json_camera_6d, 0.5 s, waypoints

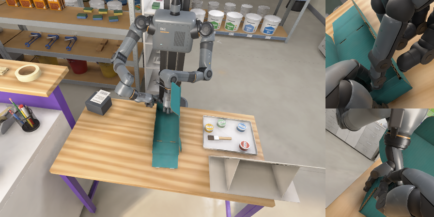R -74 -19 1228, 26 59 76, 96 -12 -24, 0, tips 35 78 94, 30 113 119, 6 40 65, -13 38 59. L 20 -3 1268, -4 41 91, 0 -91 41, 8, tips 18 -38 122, 25 -62 124, 6 -63 124, -14 -64 121. Base. Camera 1752, 3 -68 -73
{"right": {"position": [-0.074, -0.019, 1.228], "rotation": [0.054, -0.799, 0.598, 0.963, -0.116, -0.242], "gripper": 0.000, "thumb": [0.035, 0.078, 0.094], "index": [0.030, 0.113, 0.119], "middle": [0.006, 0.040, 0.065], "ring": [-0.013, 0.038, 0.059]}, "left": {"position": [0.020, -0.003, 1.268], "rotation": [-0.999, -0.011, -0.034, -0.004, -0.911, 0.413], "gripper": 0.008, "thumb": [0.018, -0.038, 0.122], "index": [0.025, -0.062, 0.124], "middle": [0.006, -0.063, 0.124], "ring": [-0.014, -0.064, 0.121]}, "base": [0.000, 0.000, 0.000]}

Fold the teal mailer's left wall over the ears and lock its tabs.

{"right": {"position": [-0.076, -0.009, 1.244], "rotation": [0.049, -0.800, 0.598, 0.978, -0.084, -0.193], "gripper": 0.000, "thumb": [0.035, 0.077, 0.095], "index": [0.027, 0.081, 0.125], "middle": [0.006, 0.040, 0.065], "ring": [-0.013, 0.038, 0.059]}, "left": {"position": [0.019, -0.001, 1.270], "rotation": [-0.999, -0.009, -0.034, -0.005, -0.915, 0.404], "gripper": 0.000, "thumb": [0.020, -0.044, 0.121], "index": [0.025, -0.060, 0.123], "middle": [0.006, -0.060, 0.123], "ring": [-0.015, -0.061, 0.120]}, "base": [0.000, 0.000, 0.000]}
